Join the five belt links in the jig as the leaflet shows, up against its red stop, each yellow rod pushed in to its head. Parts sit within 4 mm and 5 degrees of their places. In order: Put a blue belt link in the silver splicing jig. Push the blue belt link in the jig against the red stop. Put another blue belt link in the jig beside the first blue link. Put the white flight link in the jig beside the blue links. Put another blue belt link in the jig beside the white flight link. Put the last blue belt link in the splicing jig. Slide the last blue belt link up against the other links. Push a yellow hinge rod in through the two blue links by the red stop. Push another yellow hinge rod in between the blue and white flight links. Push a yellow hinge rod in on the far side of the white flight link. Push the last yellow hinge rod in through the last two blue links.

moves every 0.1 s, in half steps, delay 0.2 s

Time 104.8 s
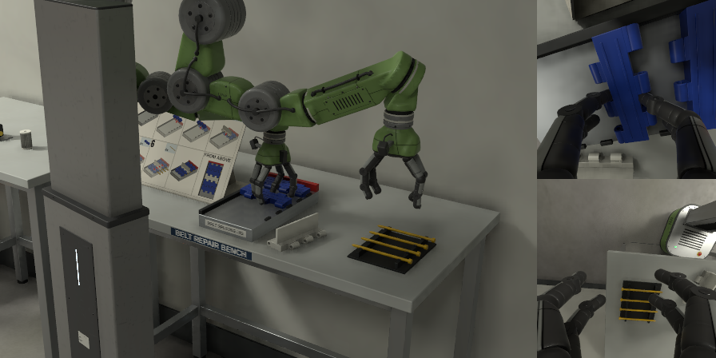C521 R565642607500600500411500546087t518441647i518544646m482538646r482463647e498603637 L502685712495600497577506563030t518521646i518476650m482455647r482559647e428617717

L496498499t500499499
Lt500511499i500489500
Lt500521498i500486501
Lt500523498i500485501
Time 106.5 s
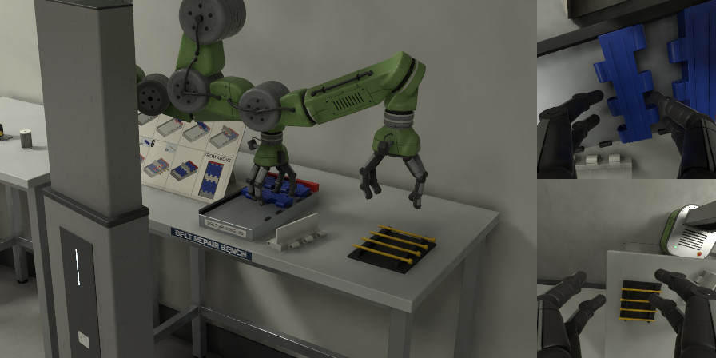C521 R565642607500600500411500546087t518441647i518544646m482538646r482463647e498603637 L502685713502600502577497563060t518538647i518463647m482455647r482559647e425618717

L505494513514500481500
L515498528508500489500
L521498537
L519498535500500498500e517490506
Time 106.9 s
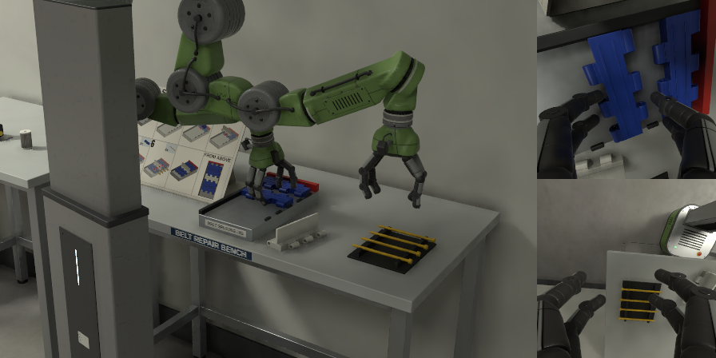C521 R564642607500600500411500546087t518441647i518544646m482538646r482463647e498603637 L504684715518597515575477562060t518538647i518462647m482455647r482559647e416621716

L513500527
L510498522
L506498518
L502498511
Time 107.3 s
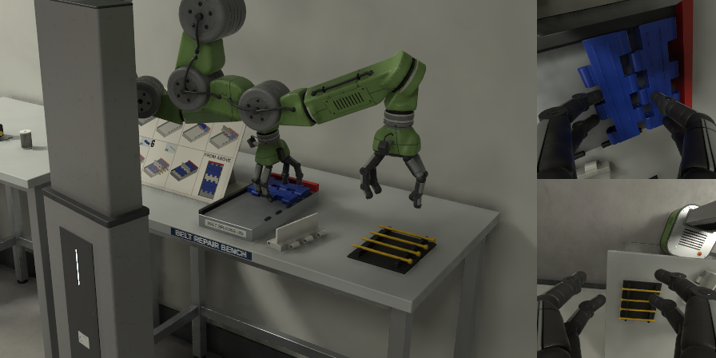C521 R565642607500600500411500546087t518441647i518544646m482538646r482463647e498603637 L508684722519597515575476562060t518538647i518462647m482455647r482559647e419620717

hold
hold
L495486495500498500500
L492474488498496502500
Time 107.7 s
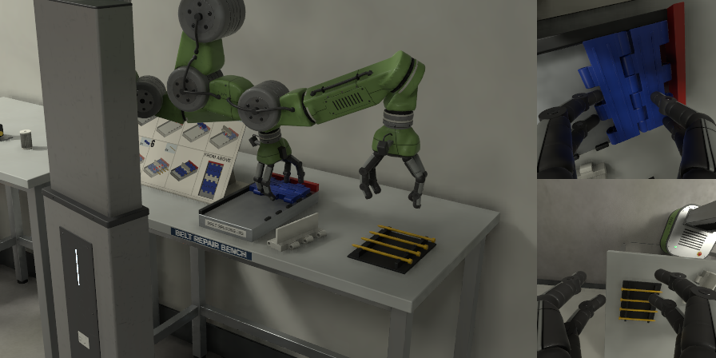C521 R564642607500600500411500546087t518441647i518544646m482538646r482463647e498603637 L509684724519597515575476562060t518538647i518462647m482455647r482559647e420620718

L495470485495492503500
L501474486493486505500
L506474481489478506500
L509470475486474509500
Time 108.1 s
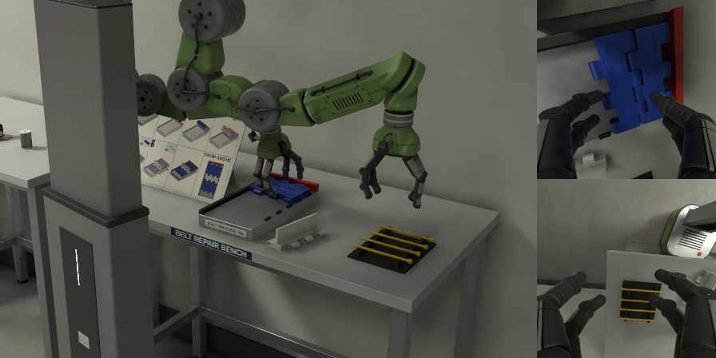C521 R565642607500600500411500546087t518441647i518544646m482538646r482463647e498603637 L508679721517598514572478565060t518538647i518462647m482455647r482559647e420618717

L510468471485472511500
L512470474488472510500
L509474475490474510500
L507476477490478510500
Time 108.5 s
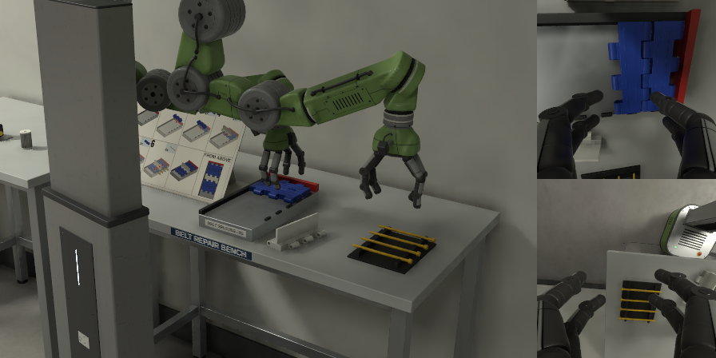C521 R565642607500600500411500546087t518441647i518544646m482538646r482463647e498603637 L511673716509599507559489580060t518538647i518462647m482455647r482559647e427615717

L504478480490482508500
L501480484492484507500
L500488492497490504500
hold
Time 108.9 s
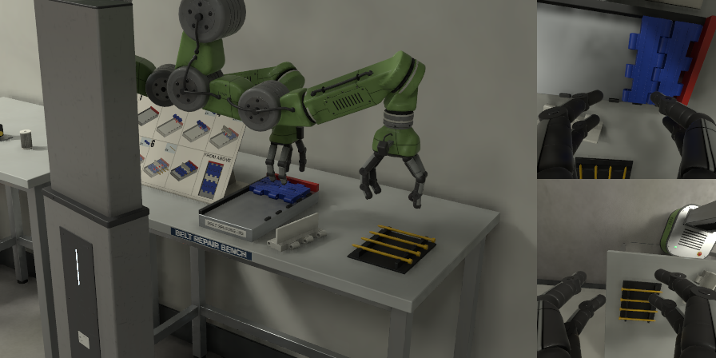C521 R565642607500600500411500546087t518441647i518544646m482538646r482463647e497603637 L512669711501600501547499588060t518538647i518462647m482455647r482559647e434611716

hold
hold
B499497495
B494490481
L498498498 B489482463
